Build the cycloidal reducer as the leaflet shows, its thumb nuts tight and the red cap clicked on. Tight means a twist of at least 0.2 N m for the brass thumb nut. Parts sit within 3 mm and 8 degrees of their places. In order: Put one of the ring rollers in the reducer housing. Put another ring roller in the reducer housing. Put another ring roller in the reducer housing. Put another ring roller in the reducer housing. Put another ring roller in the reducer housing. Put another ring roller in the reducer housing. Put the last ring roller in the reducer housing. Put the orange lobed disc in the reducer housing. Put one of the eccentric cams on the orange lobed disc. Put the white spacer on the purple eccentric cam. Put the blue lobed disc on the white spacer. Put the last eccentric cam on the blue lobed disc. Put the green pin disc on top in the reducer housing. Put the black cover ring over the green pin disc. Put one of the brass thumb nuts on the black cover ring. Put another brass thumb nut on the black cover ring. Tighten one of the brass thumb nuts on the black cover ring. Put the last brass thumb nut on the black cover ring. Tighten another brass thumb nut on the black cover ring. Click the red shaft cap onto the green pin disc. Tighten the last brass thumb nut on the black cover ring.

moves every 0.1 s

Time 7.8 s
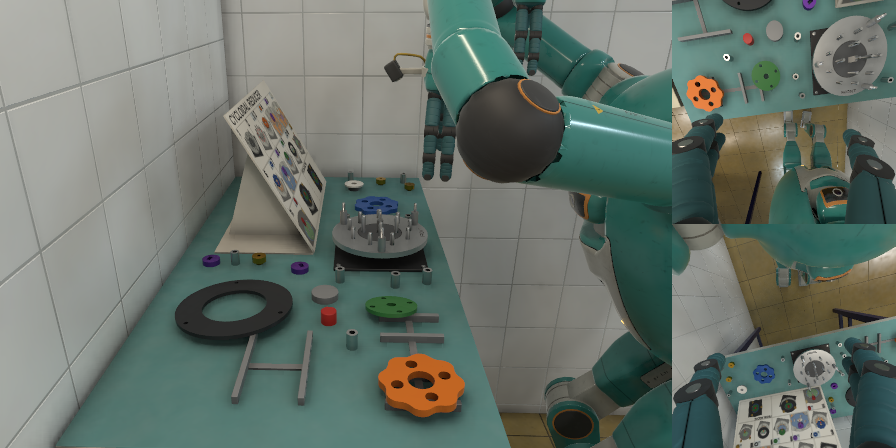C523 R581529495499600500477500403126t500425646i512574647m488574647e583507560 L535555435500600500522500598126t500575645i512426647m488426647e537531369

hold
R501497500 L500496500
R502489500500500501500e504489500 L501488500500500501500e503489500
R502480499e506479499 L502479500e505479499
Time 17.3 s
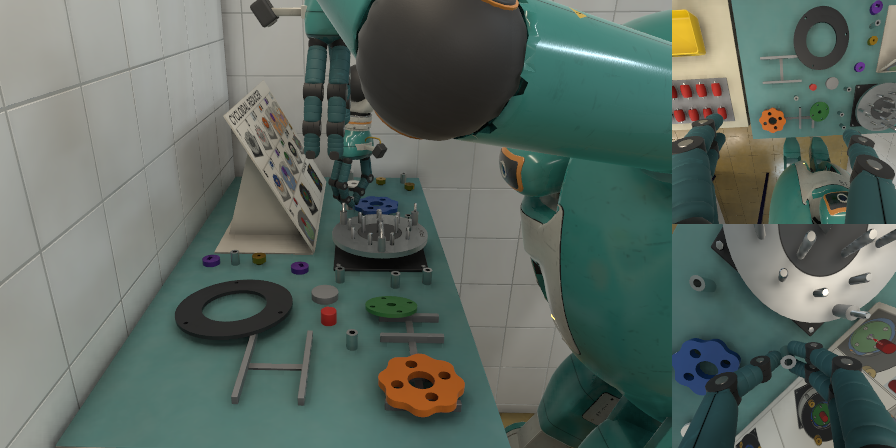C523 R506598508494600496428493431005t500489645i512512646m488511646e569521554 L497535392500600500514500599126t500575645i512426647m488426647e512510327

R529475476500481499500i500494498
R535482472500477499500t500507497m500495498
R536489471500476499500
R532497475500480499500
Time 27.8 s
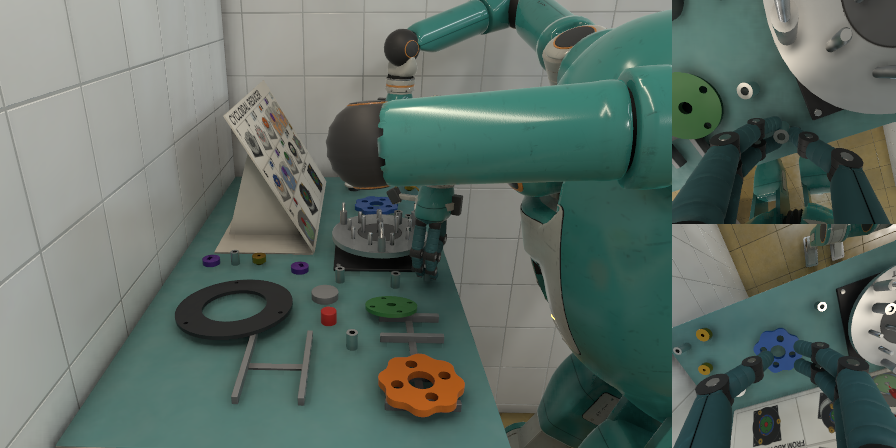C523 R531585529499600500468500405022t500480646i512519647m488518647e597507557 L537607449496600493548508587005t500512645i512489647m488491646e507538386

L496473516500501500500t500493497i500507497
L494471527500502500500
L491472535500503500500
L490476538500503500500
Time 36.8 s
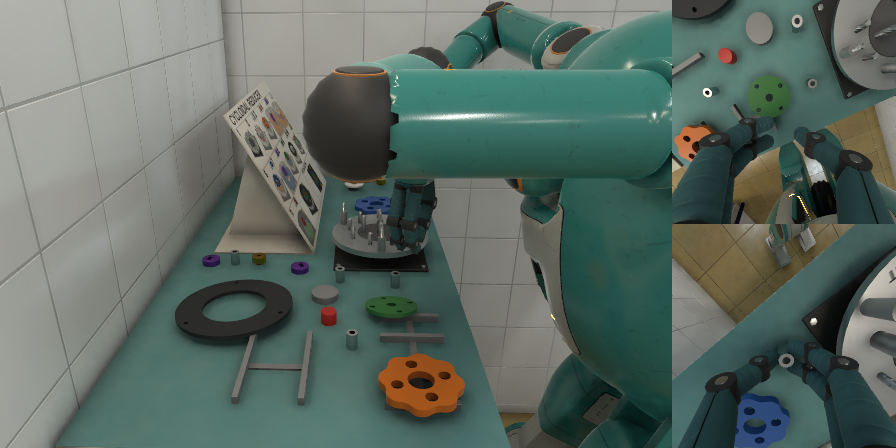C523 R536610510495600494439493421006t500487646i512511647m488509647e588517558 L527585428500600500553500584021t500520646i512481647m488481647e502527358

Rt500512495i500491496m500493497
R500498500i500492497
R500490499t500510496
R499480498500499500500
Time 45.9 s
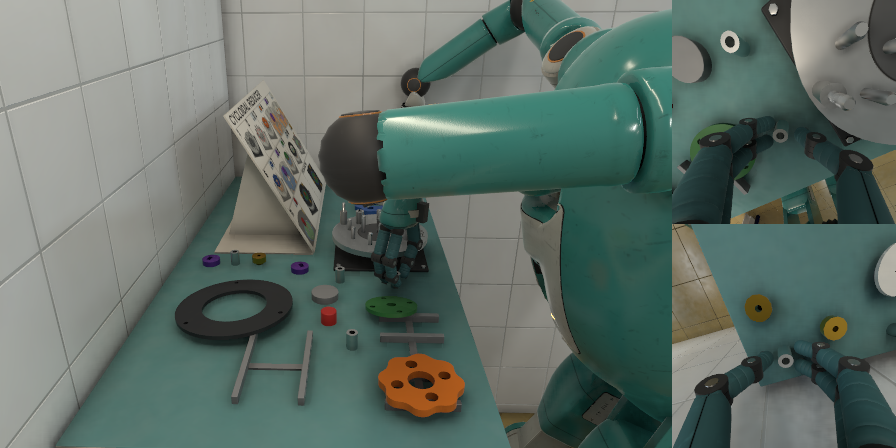C523 R542609581493600502403493525020t500481645i512518647m488518647e604508558 L523609445495600494563508577019t500519646i512483647m488482647e505539378

Rt500505500i500494500 Lt500495500i500506500m500505500
Rt500505500i500494500m500495500 Lt500495500i500505500m500505500
Rt500505500i500494500m500495500 Lt500495500i500505500m500505500
Rt500505500i500494500m500495500 Lt500495500i500506500m500505500
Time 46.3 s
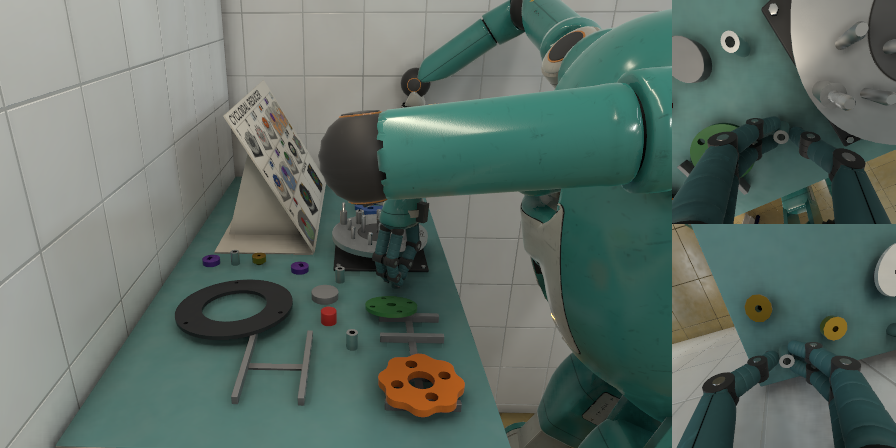C523 R542609581493600502403493525009t500487646i512512647m488513647e604508558 L523609445495600494563508577008t500513646i512489647m488487647e505539378

Rt500505500i500494500m500495500 Lt500495500i500506500m500505500
Rt500502499i500498499m500498499 Lt500498499i500502499m500502499
Rt500505497i500496498m500496498 Lt500495497i500503498m500504498
Rt500508496i500494497m500494497 Lt500492496i500506497m500506497
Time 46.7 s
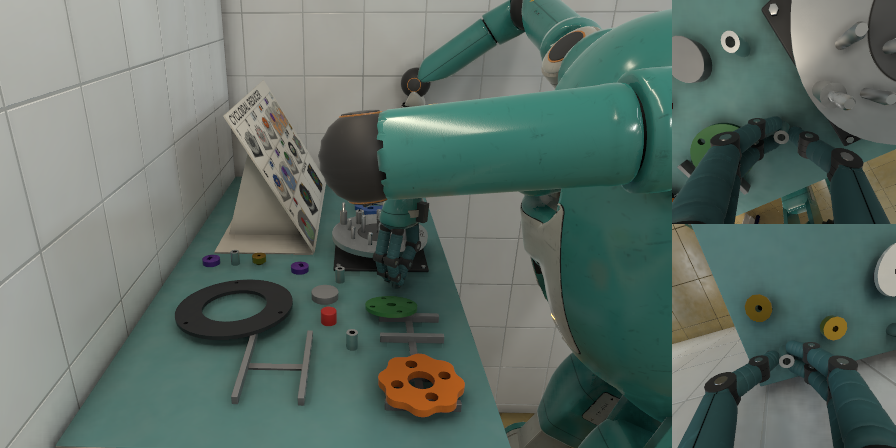C523 R542609581493600502403493525006t500488645i512510647m488511647e604508558 L523609445495600494563508577006t500512646i512490647m488489647e505539378

Rt500509496i500494497 Lt500491496i500506497
Ri500493497m500494498 Li500507497m500506498
hold
hold
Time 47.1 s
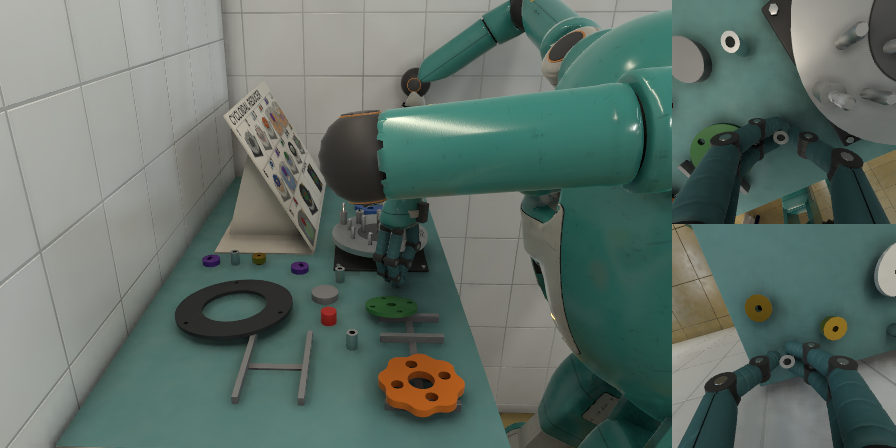C523 R542609581493600502403493525005t500488645i512510647m488511646e604508558 L523609445495600494563508577005t500512645i512491647m488489647e505539378

L500488500
L500475500500501500500
L500467501
L498463503500503500500
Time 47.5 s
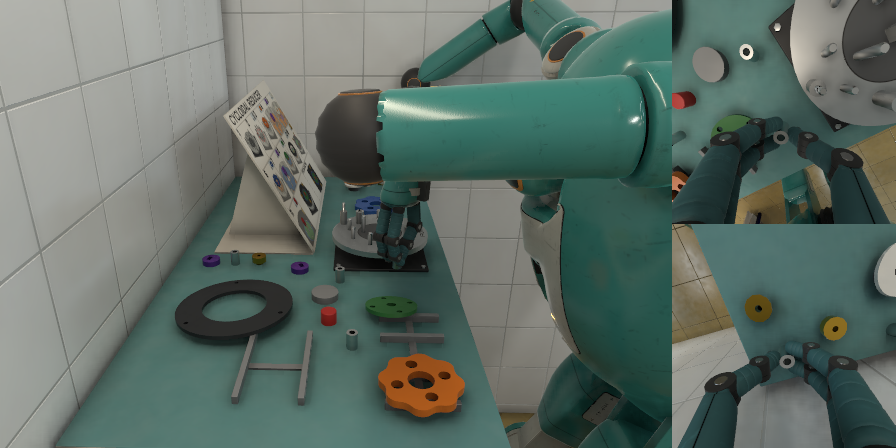C523 R542609581493600502403493525005t500488645i512510647m488511646e604508558 L523598446495600495564508576005t500512645i512491647m488489647e504534378

L494460509500506500500
L490460517500510499500
L483467529500516499500
L476476538500522500500
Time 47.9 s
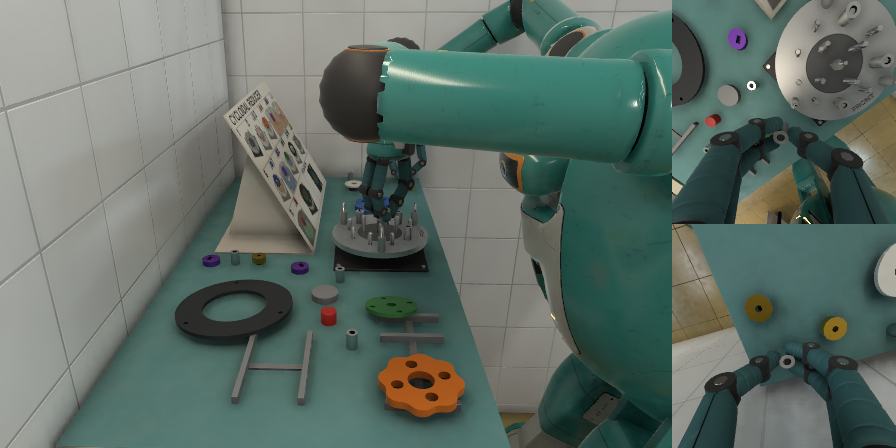C523 R542609581493600502403493525005t500488645i512510647m488511646e604508558 L517582455495600496578507562005t500512645i512491647m488489647e505525383

R500501501 L473492542500526500500
L474506542500526501500
L480519532500520501500
L487525521500513501500
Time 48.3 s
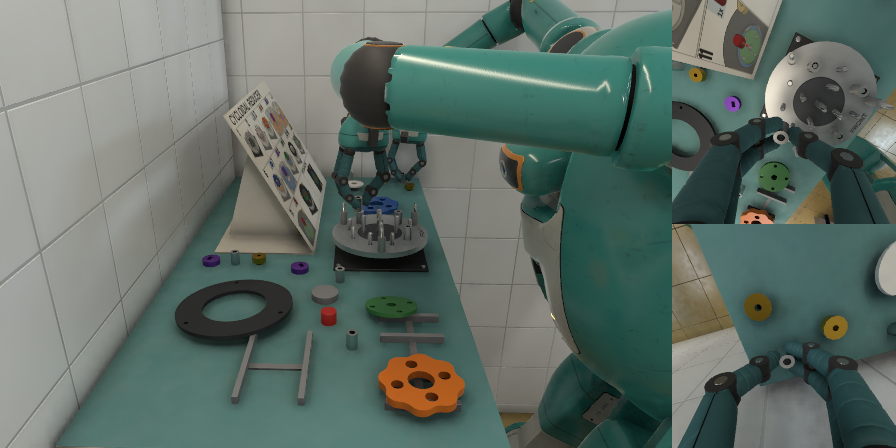C523 R542610581493600502403493525005t500488645i512509647m488511646e604509558 L507586471494600497594507533004t500512645i512491647m488489647e510525397

L493523510501507501500
L498515503
L500507500
hold
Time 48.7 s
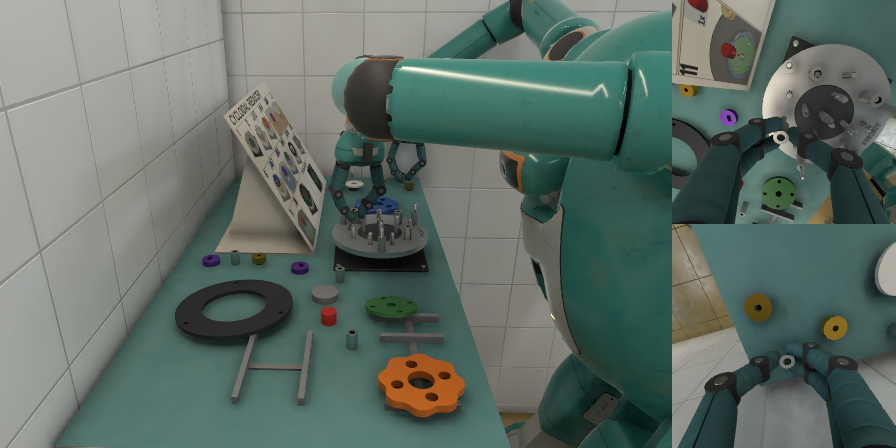C523 R542610581493600502403493525005t500488645i512509647m488511646e604509558 L506591473493600498595508529004t500512645i512491647m488489647e511529399

hold
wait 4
L499501499
L499502499499500501500
L499504499
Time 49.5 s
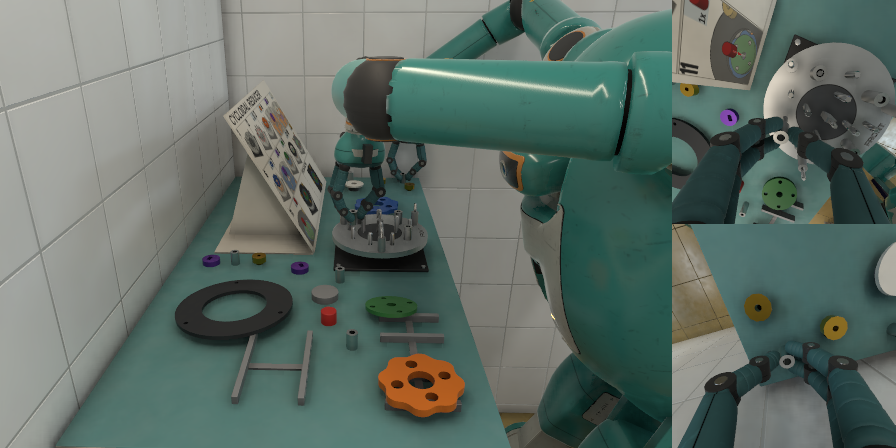C523 R542610581493600502403493525005t500488645i512509647m488511646e604509558 L506592472492600497595509529004t500512645i512491647m488489647e511529399

L500504500
L500505500
L500505500
L500504500
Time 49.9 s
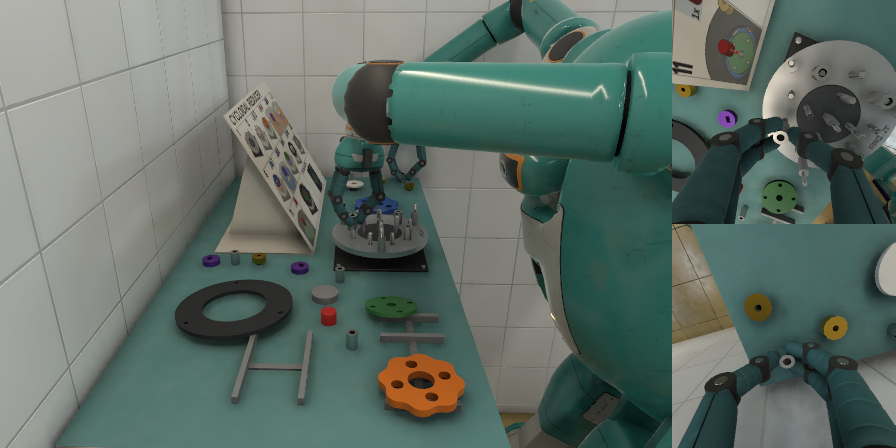C523 R542610581493600502403493525005t500488645i512509647m488511646e604509558 L506594472492600497595509529004t500512645i512491647m488489647e512530400

L500503500
hold
hold
hold
L500504500
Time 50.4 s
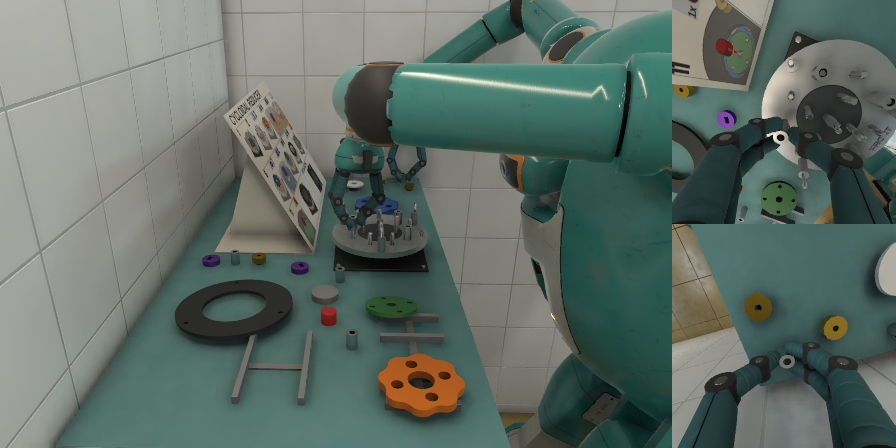C523 R542610581493600502403493525005t500488645i512509647m488511646e604509558 L506595472492600497595509529004t500512645i512491647m488489647e512530400

L499507500
L499509500
L500508500
L499507500
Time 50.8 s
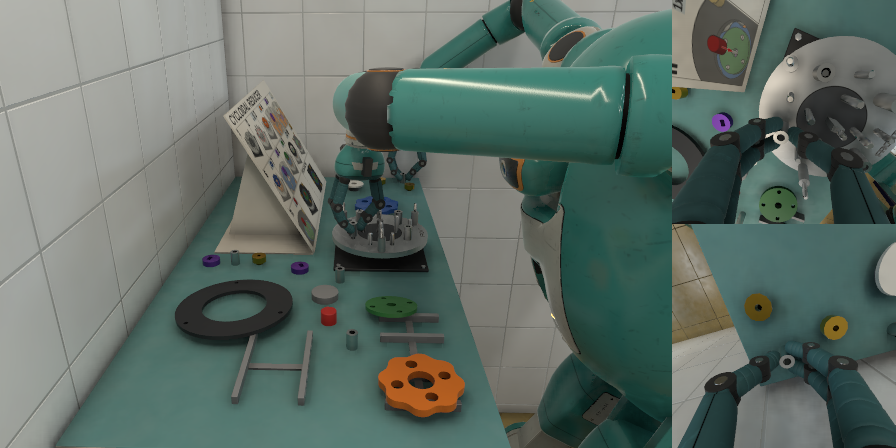C523 R542610581493600502403493525005t500488645i512509647m488511646e604509558 L506598472492600497595509529004t500512645i512491646m488489646e512532400

L499505500
hold
L499501500
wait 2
Lt500496499i500503499m500503499
Lt500501500i500500501m500501500
Rm500493497 Lt500502500i500498500m500498500
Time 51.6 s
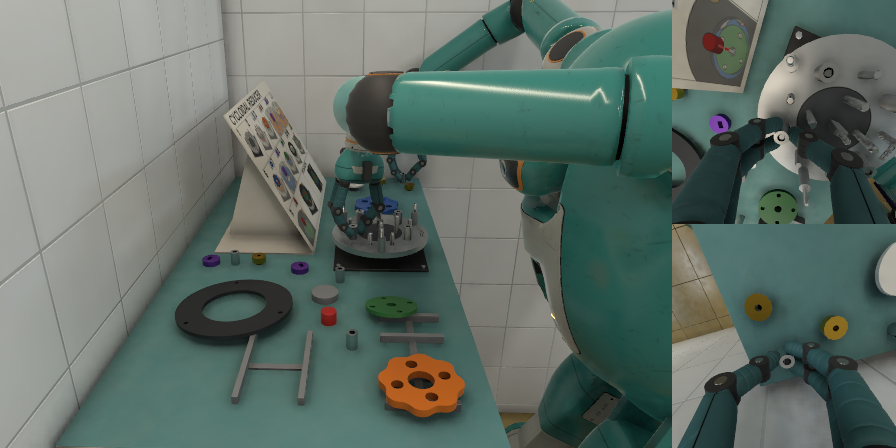C523 R542610581493600502403493525005t500488645i512509647m488511646e604509558 L506599472492600497595509529005t500513646i512491647m488489647e512533400

Lt500502500i500497500m500497500
Lt500503500i500496500m500495500
Lt500506500i500492500m500493500
Lt500506500
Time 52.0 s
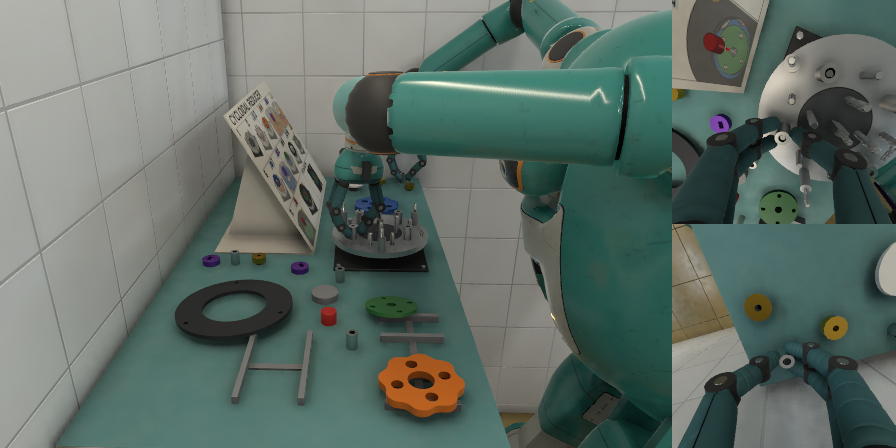C523 R542610581493600502403493525005t500488645i512509647m488510646e603509558 L505600472492600497595509529013t500516646i512487647m488485647e512533400

Lt500503500
hold
hold
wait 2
R499488496 L501490500
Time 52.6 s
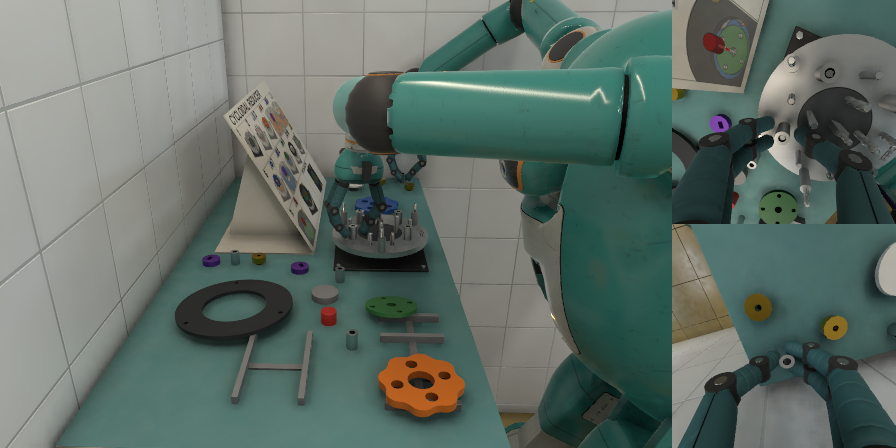C523 R542610581493600502403493525005t500488645i512509647m488510646e603509558 L506600472492600497595509529021t500520646i512482647m488481647e512533400

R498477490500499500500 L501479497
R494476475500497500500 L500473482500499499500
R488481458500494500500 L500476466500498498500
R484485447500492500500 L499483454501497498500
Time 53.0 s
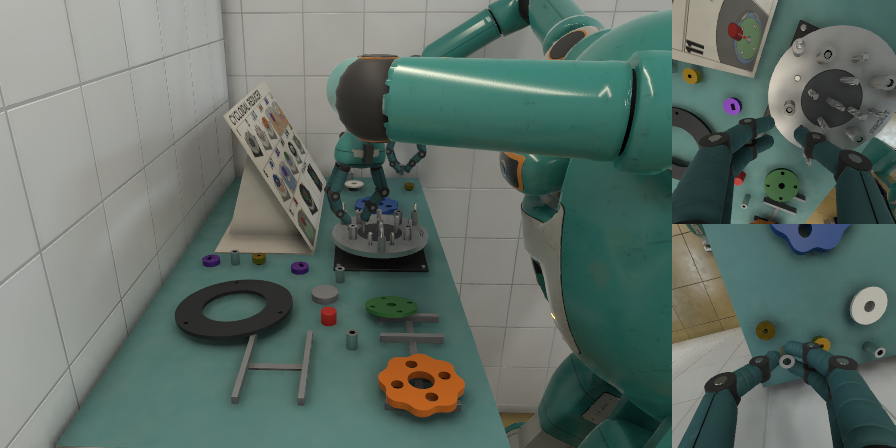C523 R539600570493600502402492520005t500488645i512509647m488510646e607504556 L506589465493600497595508531021t500520646i512482647m488481647e508527392

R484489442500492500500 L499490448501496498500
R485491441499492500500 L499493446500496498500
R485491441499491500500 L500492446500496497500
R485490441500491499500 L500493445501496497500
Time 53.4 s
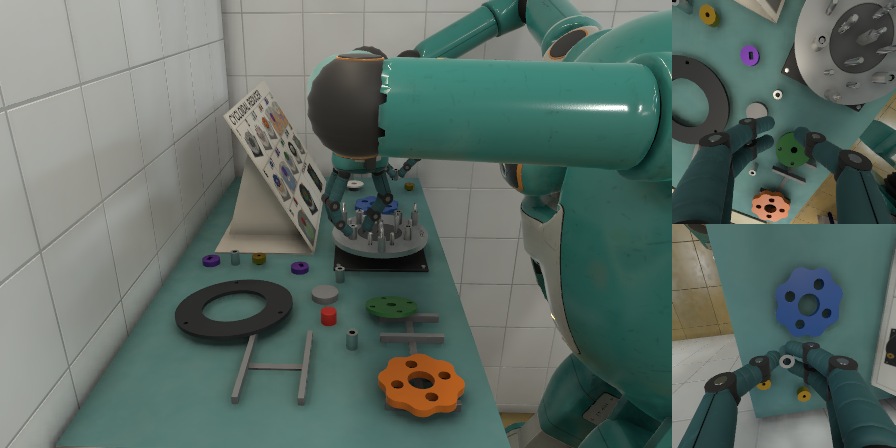C523 R532596544492600501401492507004t500488645i512509646m488510646e603506557 L506585442495600499593505536021t500520646i512482647m488481647e503525368

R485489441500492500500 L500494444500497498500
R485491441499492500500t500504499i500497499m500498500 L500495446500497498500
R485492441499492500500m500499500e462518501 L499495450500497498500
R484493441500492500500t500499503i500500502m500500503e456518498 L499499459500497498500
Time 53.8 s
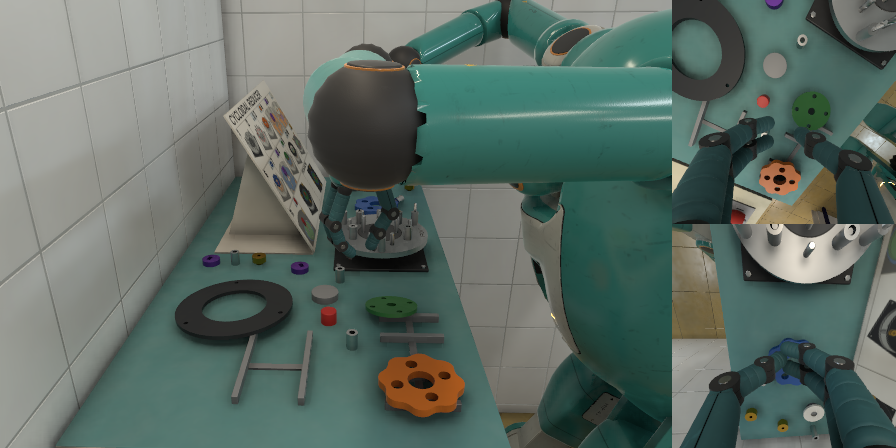C523 R526592518493600500400493495000t500495643i512504645m488505645e590513558 L506583418498600500591502541021t500520646i512482647m488481647e505524343

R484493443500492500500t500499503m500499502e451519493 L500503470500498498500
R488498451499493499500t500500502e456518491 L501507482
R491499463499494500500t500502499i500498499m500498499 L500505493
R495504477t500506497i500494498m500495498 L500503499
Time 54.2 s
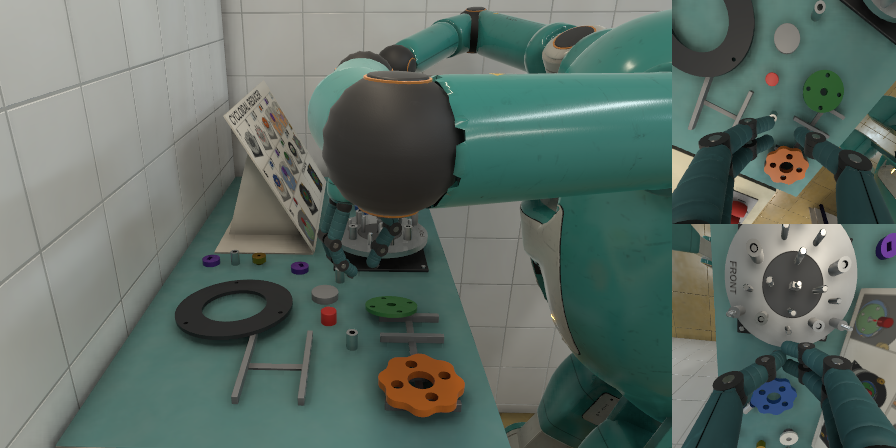C523 R520590497493600499402493484000t500494645i512505647m488505647e572520555 L506584409499600501591500542021t500520646i512482647m488481647e507525334

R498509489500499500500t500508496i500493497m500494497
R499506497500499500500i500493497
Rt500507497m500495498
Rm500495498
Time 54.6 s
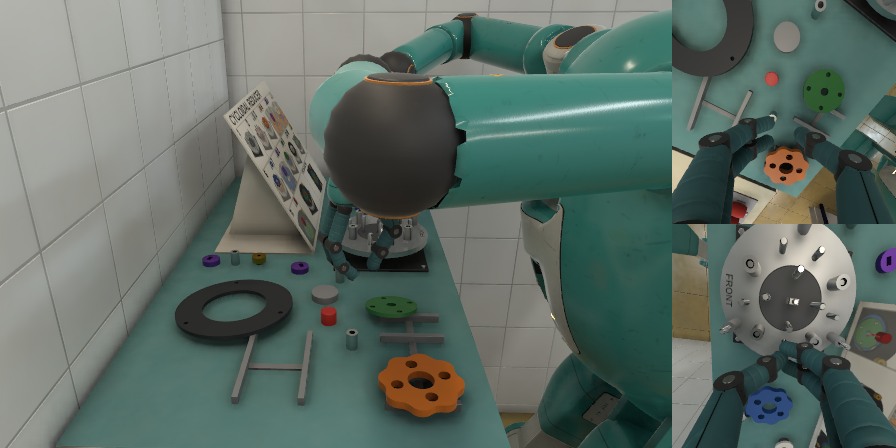C523 R520592494493600499402493483000t500496644i512503646m488504646e569522554 L506585409500600500591500542021t500520646i512482647m488481647e507525334

R500500500
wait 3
R498489500t500504497i500496498m500497498
R494479502500498500500t500496500i500504500m500504500
R477484505500491500500t500487501i500513501m500513501
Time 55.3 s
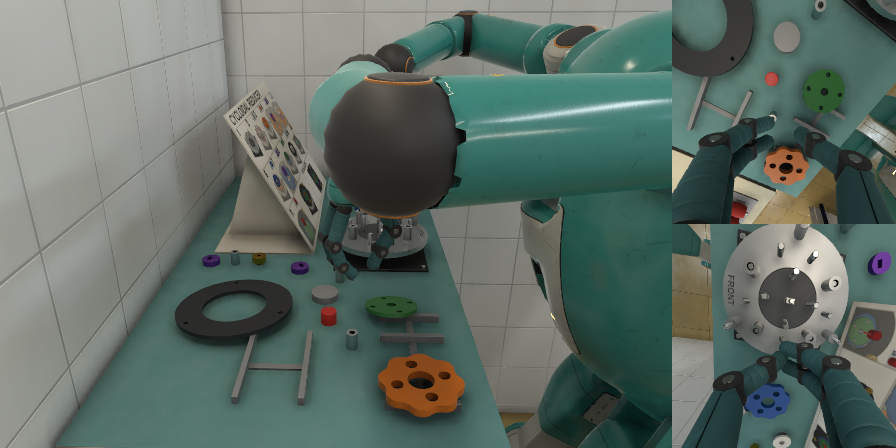C523 R518587494493600499402493481000t500495644i512504646m488504646e569521553 L506585409500600500591500542021t500520646i512482647m488481647e507525334

R463497508500485500500t500484501i500516501m500515501
R470515506500487500500t500487501m500513501
R485529502500493500500
R495534500
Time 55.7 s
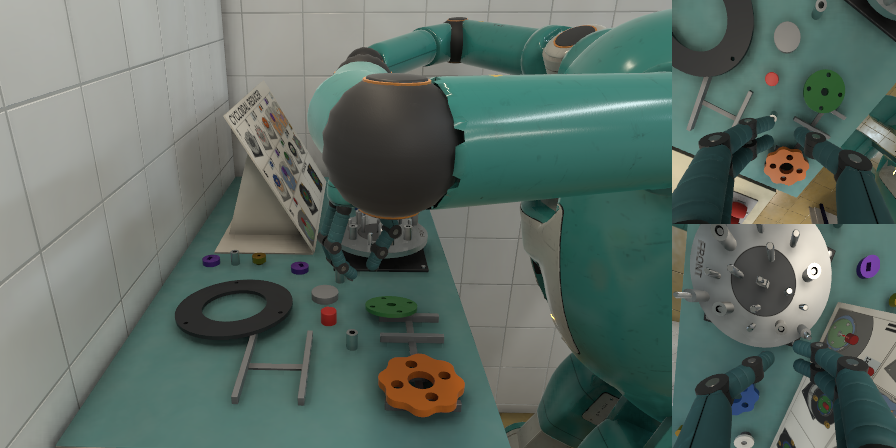C523 R507593496494600498407493465021t500480645i512518647m488518647e563525551 L506585409500600500591500542021t500520646i512482647m488481647e507525334

R499531500
R501525498i500505501
R501517497
R501511495i500509503
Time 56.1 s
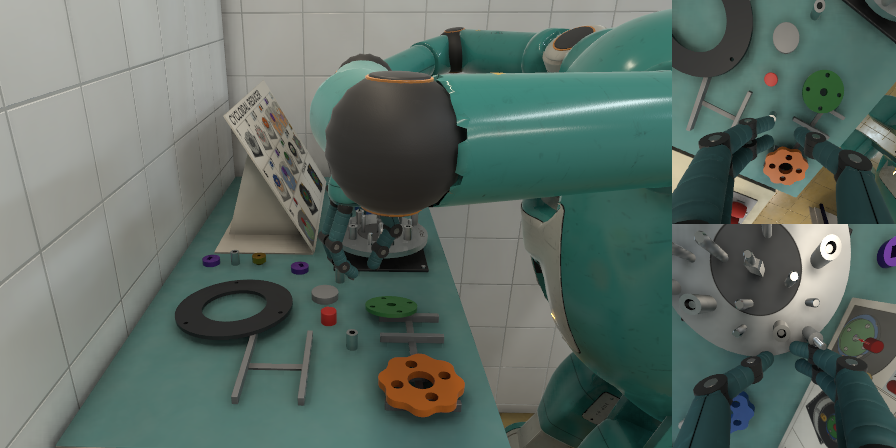C523 R506601498493600498406492465020t500480645i512515645m488520647e563529551 L506585409500600500591500542021t500520646i512482647m488481647e507525335

Rt500499501i500509503
R501509495500499500500i500509503
Rt500498502i500509502
R500509495
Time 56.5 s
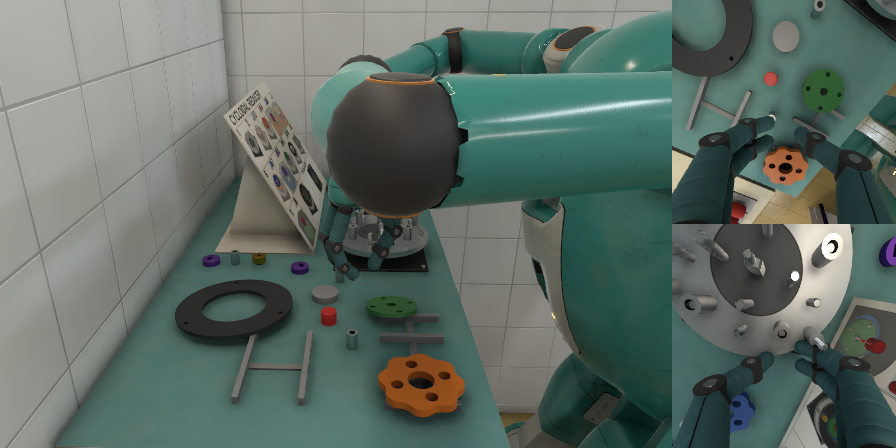C523 R506601498493600498406493466023t500481644i512521647m488520647e562530551 L506585409500600500591500542021t500520646i512482647m488481647e507525334

Re498501499
Rt500497503
Rt500497502i500501500m500499500
R500507495t500501501i500496499m500497499
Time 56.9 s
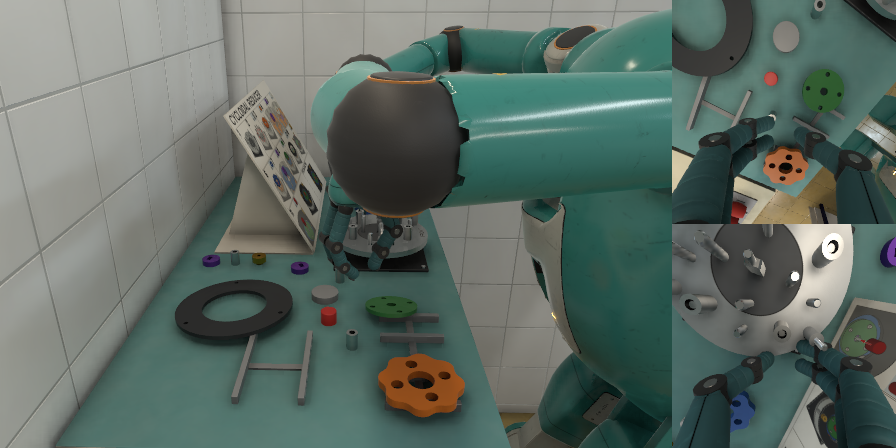C523 R506601498494600499406494465023t500481644i512521647m488519647e562529551 L506585409500600500591500542021t500520646i512482647m488481647e507525334

R501497495t500504499i500492498m500494498
R501484495i500493498m500495498
R501463494t500503499i500495498m500498499
R503454493499498501500t500496501i500503500m500504501
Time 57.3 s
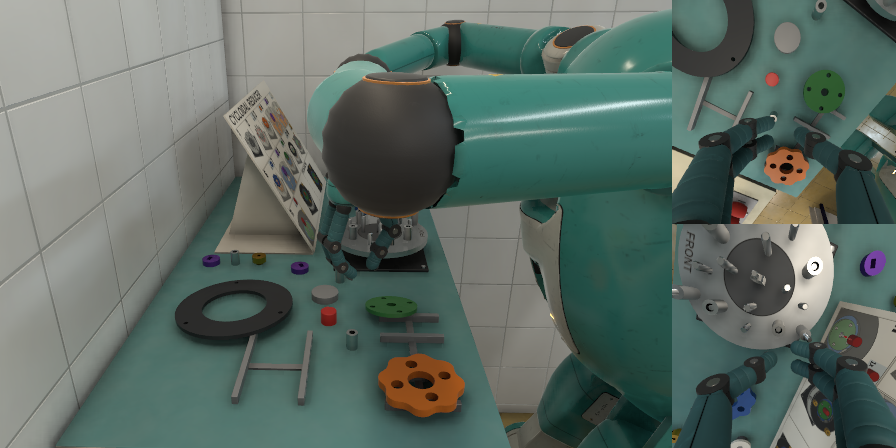C523 R506591496493600498407493465014t500484644i512515645m488515645e562526551 L506585409500600500591500542021t500520646i512482647m488481647e507525334

R505483494500497501500t500495502i500505501
R506518495500497500500
R504534497t500498501i500502501
R501531500
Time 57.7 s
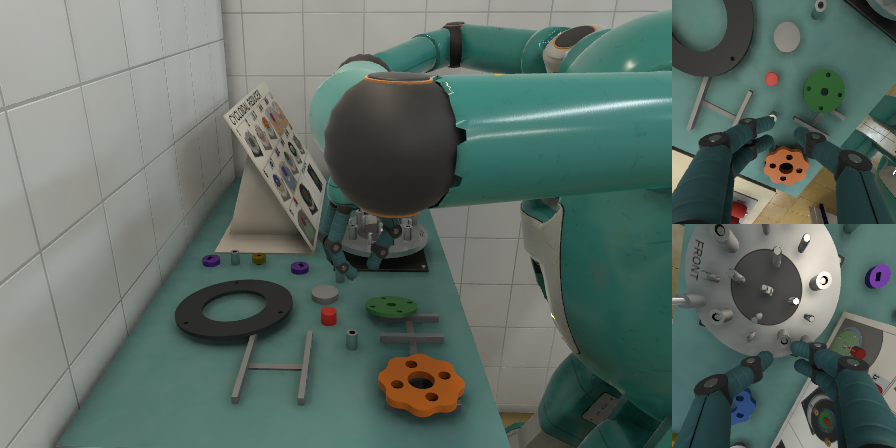C523 R508596494493600497408492461020t500479645i512513644m488519646e562527551 L506585409500600500591500542021t500520646i512482647m488481647e507525334

R500524501
R498522505i500508503
R497512505501501499500i500506502
Ri500508503m500504501
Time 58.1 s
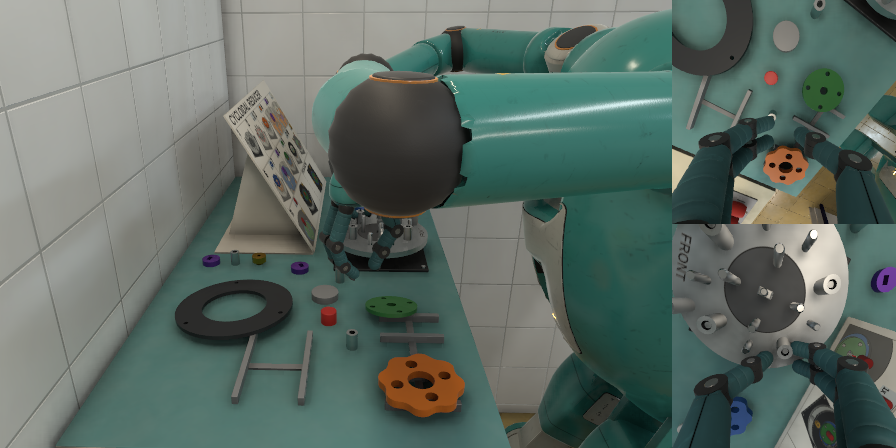C523 R509599493491599496409490460019t500479645i512514645m488516645e563529551 L506585409500600500591500542021t500520646i512482647m488481647e507525334

Ri500509503m500504502 L498501501
Ri500510504m500505502
Ri500511504
Ri500512504m500506502
Ri500513504
Ri500513504m500506502
R497509505i500514504m500506502
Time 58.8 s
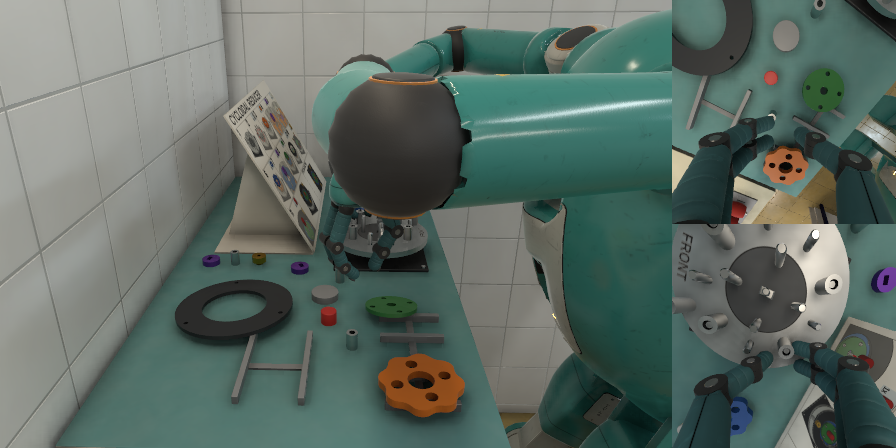C523 R509599493490599496409490460021t500479645i512516645m488518646e563529551 L506585409500600500591500542021t500520646i512482647m488481647e507525334

R497500505i500514504m500506502e495496498
R496486505i500514504m500506502
R494465505i500513503
R495453505501503500500m500499499
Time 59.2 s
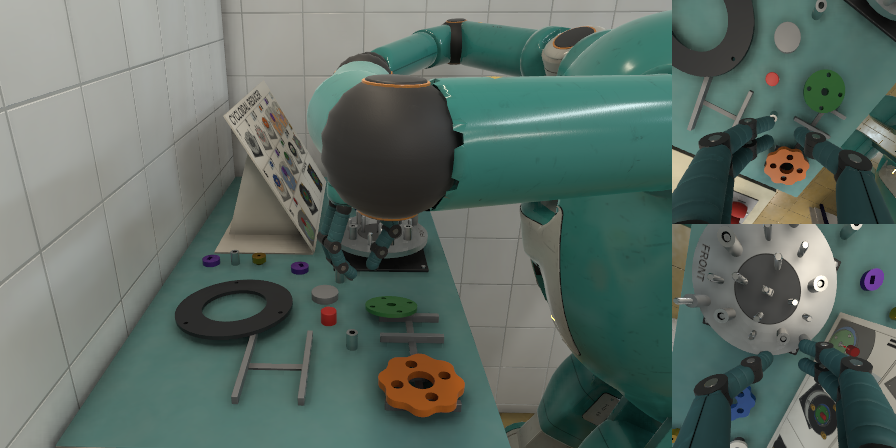C523 R508589494492600497408492461029t500479645i512526649m488524648e563525551 L506585409499600500591500542021t500520646i512482647m488481647e507525334

R495471508501505499500i500506501m500496499
R493497509500505499500i500494498
R495519506500504499500i500490497m500497499
R499532502
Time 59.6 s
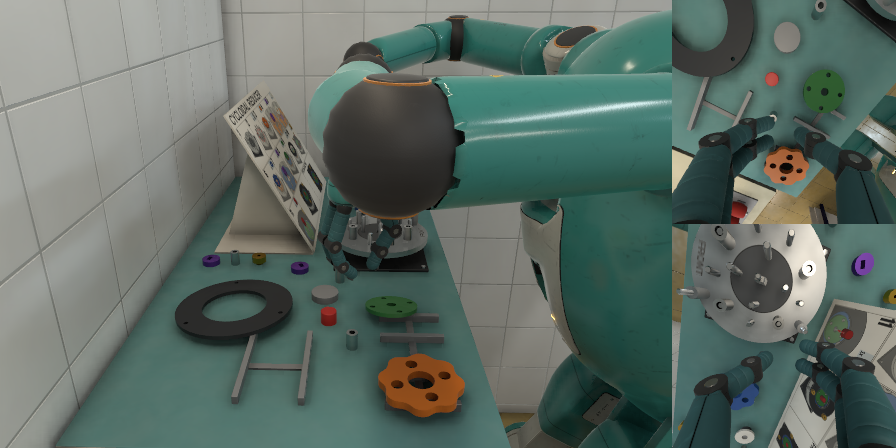C523 R506590497493600498406493467025t500479646i512523647m488520647e563523551 L506585409500600500591500542021t500520646i512482647m488481647e507525334

R500535500
R500531501
R500523500i500499500
R500516497
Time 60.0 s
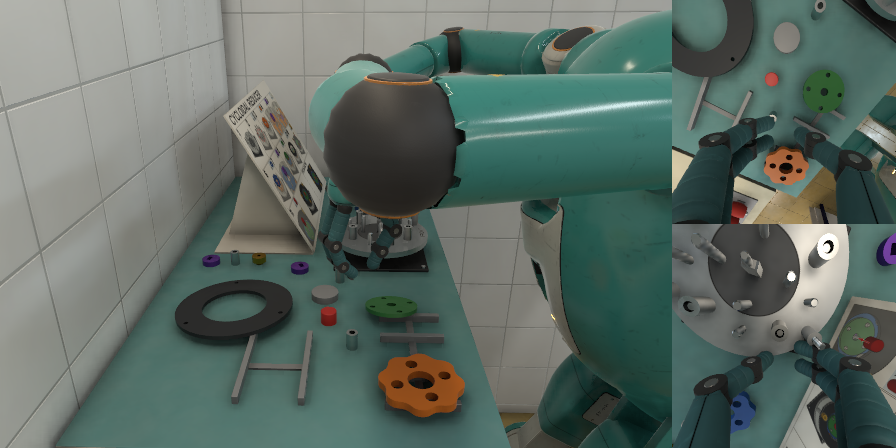C523 R506601498493600498406493467022t500480645i512519646m488519646e562529551 L506585409499600500591500542021t500520646i512482647m488481647e507525334

R500509498i500501501
hold
hold
hold
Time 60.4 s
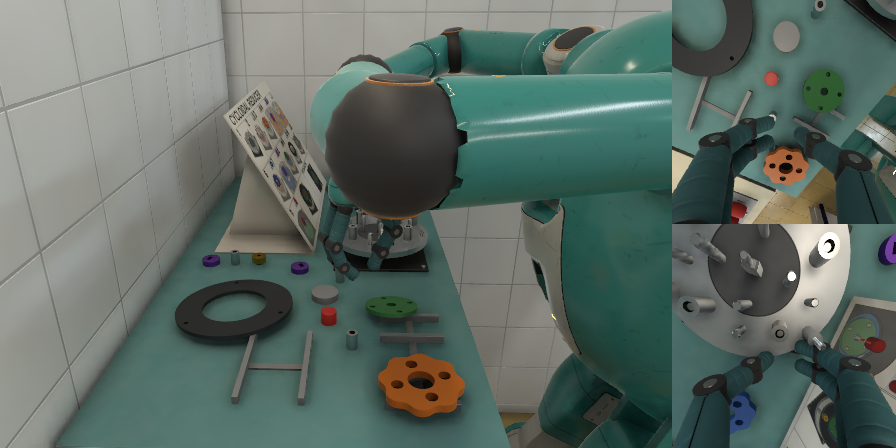C523 R506601498494600499406494467022t500480644i512520647m488519646e562530551 L506585409500600500591500542021t500520646i512482647m488481647e507525334

Rt500499502
hold
Rt500498502
Rt500498502
R500506497
R500496497t500498503e501494500
R500483497499499501500
R501463496499496502500t500499501
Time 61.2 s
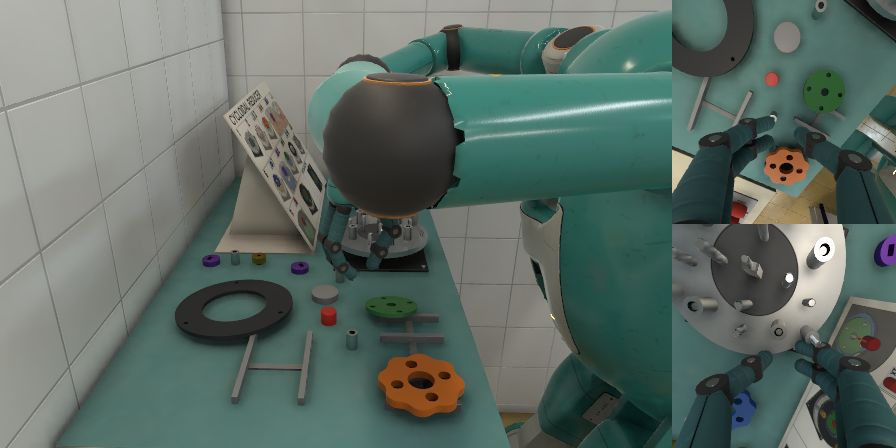C523 R506598498494600498406494467024t500478647i512520647m488519646e562527551 L505585409500600500591500542021t500520646i512482647m488481647e507525334

R504456495500491501500t500501499
R506482494500485500500
R507517493500482500500
R504533496500488500500t500500499
